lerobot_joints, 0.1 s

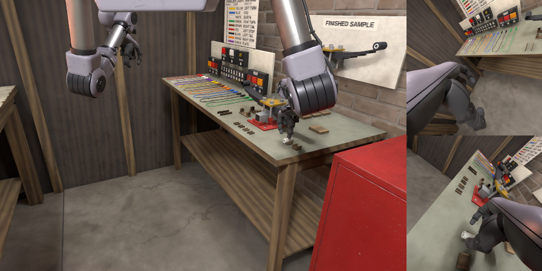R joints -20 22 103 31 -44 -27, 364 -358 912, 6 -9 -99, 91 41 2, 18, tips 15 23 124, 22 70 126, 5 43 74, -11 40 66, -27 38 59. L joints 1 10 129 8 -92 6, 441 299 1143, 0 0 -100, -100 1 0, 38, tips 15 -10 115, 24 -82 117, 5 -43 74, -11 -40 66, -27 -38 59. Torso joints 758. Base. Camera -671 -229 1353, 89 18 -41, 19 -98 -1
{"right_j1.pos": -20.0, "right_j2.pos": 21.5, "right_j3.pos": 102.6, "right_j4.pos": 30.8, "right_j5.pos": -44.5, "right_j6.pos": -26.5, "right_grip.pos": 19, "right_thumb_x.pos": 14.9, "right_thumb_y.pos": 23.3, "right_thumb_z.pos": 124.2, "right_index_x.pos": 22.5, "right_index_y.pos": 69.5, "right_index_z.pos": 125.8, "right_middle_x.pos": 5.0, "right_middle_y.pos": 43.4, "right_middle_z.pos": 73.9, "right_ring_x.pos": -11.3, "right_ring_y.pos": 39.7, "right_ring_z.pos": 65.5, "right_little_x.pos": -27.1, "right_little_y.pos": 38.0, "right_little_z.pos": 59.1, "left_j1.pos": 0.8, "left_j2.pos": 10.0, "left_j3.pos": 129.2, "left_j4.pos": 8.3, "left_j5.pos": -92.5, "left_j6.pos": 6.0, "left_grip.pos": 39, "left_thumb_x.pos": 15.5, "left_thumb_y.pos": -10.0, "left_thumb_z.pos": 114.9, "left_index_x.pos": 24.0, "left_index_y.pos": -82.4, "left_index_z.pos": 116.7, "left_middle_x.pos": 5.0, "left_middle_y.pos": -43.3, "left_middle_z.pos": 73.9, "left_ring_x.pos": -11.3, "left_ring_y.pos": -40.1, "left_ring_z.pos": 65.9, "left_little_x.pos": -27.1, "left_little_y.pos": -37.9, "left_little_z.pos": 59.0, "t1.pos": 757.7, "forward.pos": 0.0, "left.pos": 0.0, "turn_left.pos": 0.0}

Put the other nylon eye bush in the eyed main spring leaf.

{"right_j1.pos": -19.8, "right_j2.pos": 21.3, "right_j3.pos": 101.9, "right_j4.pos": 31.0, "right_j5.pos": -44.1, "right_j6.pos": -27.0, "right_grip.pos": 19, "right_thumb_x.pos": 15.2, "right_thumb_y.pos": 23.6, "right_thumb_z.pos": 124.2, "right_index_x.pos": 22.2, "right_index_y.pos": 69.5, "right_index_z.pos": 125.0, "right_middle_x.pos": 5.0, "right_middle_y.pos": 43.2, "right_middle_z.pos": 73.9, "right_ring_x.pos": -11.5, "right_ring_y.pos": 39.6, "right_ring_z.pos": 64.9, "right_little_x.pos": -27.4, "right_little_y.pos": 38.0, "right_little_z.pos": 59.2, "left_j1.pos": 0.8, "left_j2.pos": 10.0, "left_j3.pos": 129.2, "left_j4.pos": 8.3, "left_j5.pos": -92.5, "left_j6.pos": 6.0, "left_grip.pos": 39, "left_thumb_x.pos": 15.5, "left_thumb_y.pos": -9.9, "left_thumb_z.pos": 114.9, "left_index_x.pos": 23.7, "left_index_y.pos": -82.4, "left_index_z.pos": 116.7, "left_middle_x.pos": 5.0, "left_middle_y.pos": -43.1, "left_middle_z.pos": 74.0, "left_ring_x.pos": -11.4, "left_ring_y.pos": -40.0, "left_ring_z.pos": 65.9, "left_little_x.pos": -27.4, "left_little_y.pos": -37.8, "left_little_z.pos": 58.8, "t1.pos": 757.6, "forward.pos": 0.0, "left.pos": 0.0, "turn_left.pos": 0.0}
